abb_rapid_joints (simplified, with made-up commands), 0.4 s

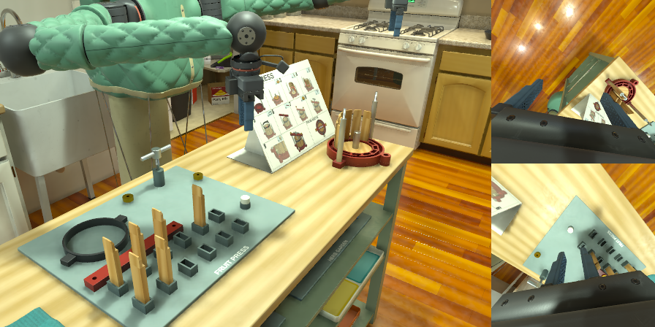R joints 93 57 -87 97 -88 95 -17, 809 -379 256, 0 0 -100, 85 -53 0, 28. L joints 98 61 -82 90 93 -104 60, 809 491 364, 0 0 -100, 51 -86 0, 110. Torso joints 696. Base. Camera 1396 -1097 615, -57 69 -45, 77 63 0
T_ROB_R: MoveAbsJ [93.0,56.9,-87.1,97.3,-87.8,94.7,-17.1], v10, fine, tool0;
T_ROB_R: g_MoveTo 27.9;
T_ROB_L: MoveAbsJ [97.7,61.2,-81.9,90.3,93.5,-104.4,60.2], v10, fine, tool0;
T_ROB_L: g_MoveTo 110.0;
Set_torso [695.8];
Set_base [0.0,0.0,0.0];

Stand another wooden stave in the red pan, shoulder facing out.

T_ROB_R: MoveAbsJ [93.5,64.0,-87.4,93.2,-88.3,95.5,-4.3], v300, fine, tool0;
T_ROB_L: MoveAbsJ [97.7,61.1,-81.9,90.3,93.4,-104.4,60.2], v20, fine, tool0;
